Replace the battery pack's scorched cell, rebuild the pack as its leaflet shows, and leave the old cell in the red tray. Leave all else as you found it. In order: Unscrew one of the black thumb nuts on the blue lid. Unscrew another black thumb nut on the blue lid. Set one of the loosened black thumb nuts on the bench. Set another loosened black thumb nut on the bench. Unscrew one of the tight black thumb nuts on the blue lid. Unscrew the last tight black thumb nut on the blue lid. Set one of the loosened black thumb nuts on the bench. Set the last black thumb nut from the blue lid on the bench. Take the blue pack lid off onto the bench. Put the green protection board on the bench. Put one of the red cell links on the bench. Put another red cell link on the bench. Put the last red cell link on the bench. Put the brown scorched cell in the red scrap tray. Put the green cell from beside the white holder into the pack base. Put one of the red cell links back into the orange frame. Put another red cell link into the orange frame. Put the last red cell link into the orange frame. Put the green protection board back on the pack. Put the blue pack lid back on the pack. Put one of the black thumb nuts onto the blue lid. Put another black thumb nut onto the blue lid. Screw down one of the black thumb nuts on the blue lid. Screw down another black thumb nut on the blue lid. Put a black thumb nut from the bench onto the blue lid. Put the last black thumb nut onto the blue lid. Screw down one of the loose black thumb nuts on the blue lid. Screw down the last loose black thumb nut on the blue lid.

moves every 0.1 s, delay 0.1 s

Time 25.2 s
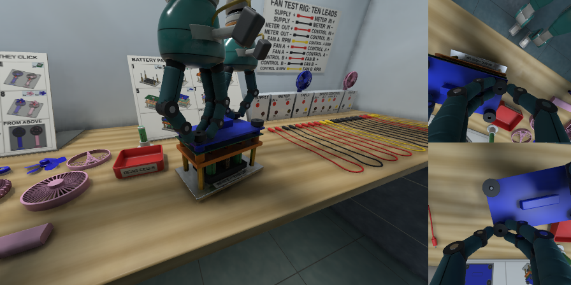C525 R514518335500600500421500439016t500482645i512517646m488514646e581459302 L495518302500600500450500413016t500519645i512486646m488486645e422468290 E494525

Rt500511496i500491497m500493498 L500500501t500488496
R500499500500498500500t500509496i500492497m500495498 L500500501500498500500
Rt500507498i500493498m500496499
R500499500500496500500 L500500501500496500500
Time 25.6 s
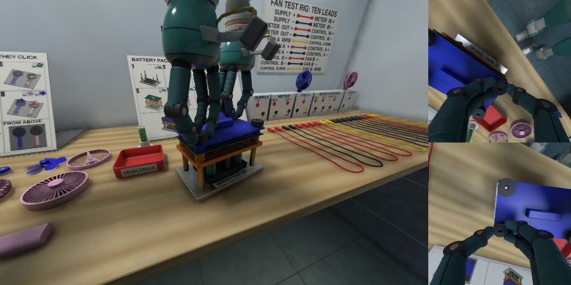C525 R514518335500600500428500430016t500482645i512517646m488514646e581459302 L495518302500600499461500408015t500519645i512486646m488486645e422468290 E494525

R500500500500475500500 L500500501500476500500
R500500500500453500500t500508497e500498500 L500500501500453500500
R500500500500442500500 L500500501500442500500
R501500500500439500500 L500500501500439500500e500497500
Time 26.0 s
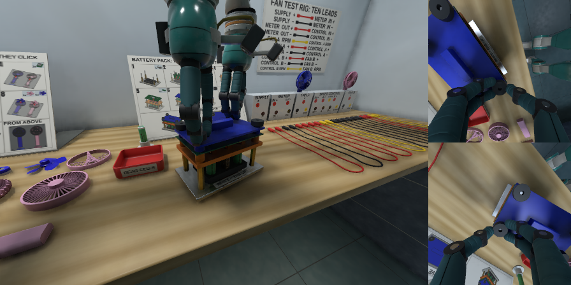C525 R514518335500600500478500402016t500482645i512517647m488514646e581459302 L495518302500600499518499402015t500519645i512486646m488486645e422468290 E494525

R502500500500439500500t500509496i500492497m500495498 L500500501500439501500
R502500500500440500500t500510496i500491497m500493498 L500499501500440501500
R502500500500440499500t500511496i500490497 L500499501501439500500
R502499501501440499500i500491497 L500500501501439500500
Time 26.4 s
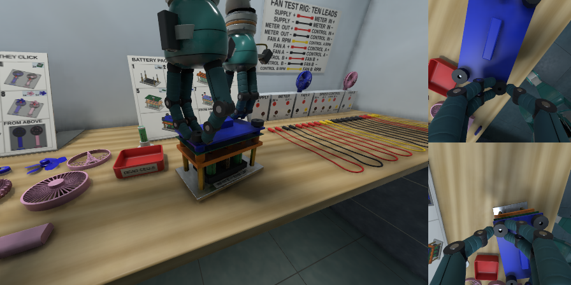C525 R514518335500600500563500422015t500483645i512516646m488514646e581460302 L495518301500600500588500453015t500518645i512486646m488486645e422467290 E494525

R502499501500440500500 L500500501500439500500
R502500502500440500500 L500499501500440500500m500506498
R502500502500439500500 L500499501500439501500
R502499502501439500500 L500499501500439500500
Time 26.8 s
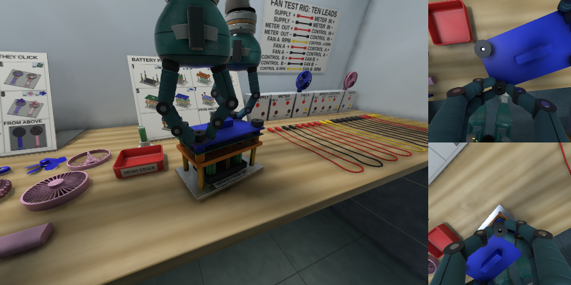C525 R514518334500600499600500500015t500482645i512516646m488514646e581461302 L496518302500600500592500539015t500518645i512485646m488486645e422468290 E494525

R502499503501439500500 L500499501500439500500
R501500503500439500500 L500499501500439500500
R501500503500440500500e500498500 L500500500499439500500
R501499503500440500500 L500500500499440500500
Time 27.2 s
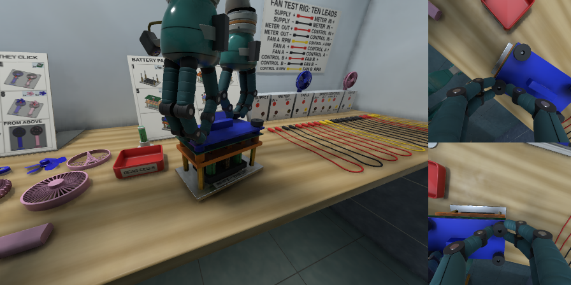C525 R514518334500600499561500579015t500482645i512515646m488513646e581461302 L496518302500600500526500597015t500518645i512485646m488486645e422468290 E494525

R500499503501440500500 L500499500500440500500
R500499502501440501500 L500499500500440501500
R500499502500439501500 L500499500500439500500
R499500502500439500500 L500499499500439500500
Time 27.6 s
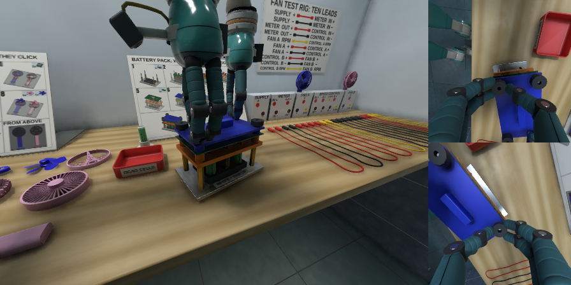C525 R514518335500600500476500597015t500482646i512515646m488513646e582462302 L495518302500600500441500580015t500518645i512485646m488486645e422469290 E494525

R499500501500440500500 L500499499500440500500
R500500501500444500500t500509497i500495498m500497499 L500499500500444500500t500492497i500505498m500505498
R500500501500464500500t500503499i500498499m500499499 L500499500500464500500t500497499i500502499m500502499
Rt500499500i500501500m500501500 Lt500501500i500499500m500499500
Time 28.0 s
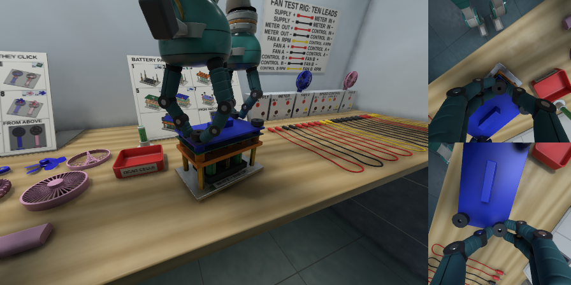C525 R514518335500600500417500555016t500482646i512516646m488513646e581462302 L495518302500600500402500519016t500518645i512485646m488486646e422469290 E494525

Rt500498500i500502500m500502500 Lt500502500i500498500m500498500
Rt500497500i500503500m500503500 Lt500503500i500497500m500497500
Rt500496500i500504500m500505500 Lt500503500i500497500m500497500
Rt500496500
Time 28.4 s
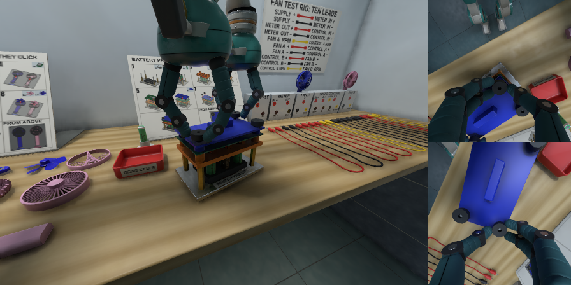C525 R514518335500600500416500554022t500478646i512519646m488516646e581462302 L495518302500600500401500517022t500521645i512482646m488483646e422469290 E494525

Rt500499500m500505500 Lt500501500i500497500m500497500
R500499500500504500500i500502500 L500500500500504500500m500497501
R500499500500525500500m500503500 L500501500500524500500m500497501
R499500499500547500500 L500501500500547500500i500499500
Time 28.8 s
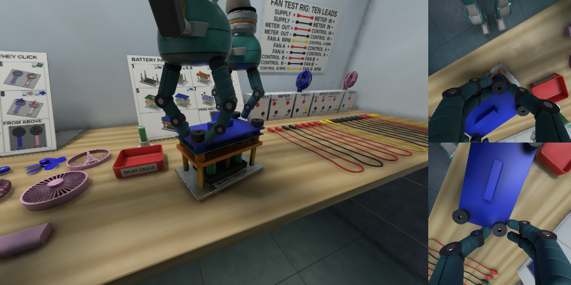C525 R514518335500600500425500566027t500477646i512521646m488521646e581462302 L495518302500600500405500532026t500522645i512479646m488480646e422469290 E494525

R500500499500558500500e501496499 L500500501500558500500
R500500500501560500500 L500499501500561500500t500501500m500499500
R501499501501561500500 L500499500500561500500
R500501500500561500500 L500501500500561500500
